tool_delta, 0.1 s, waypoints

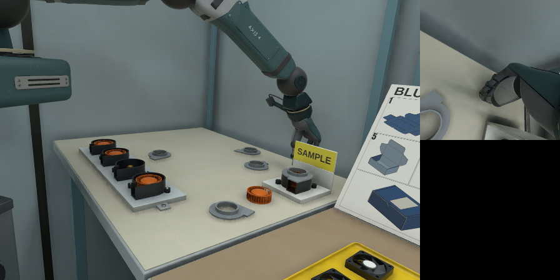R 267 257 816, -22 97 -7, 92 23 31, 3, tips 15 38 124, 24 56 126, 6 57 125. Base. Camera 286, 1 24 97, 100 -5 0

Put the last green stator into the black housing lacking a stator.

R511496495496499499502t500500500i501505501m501499500 B500500500
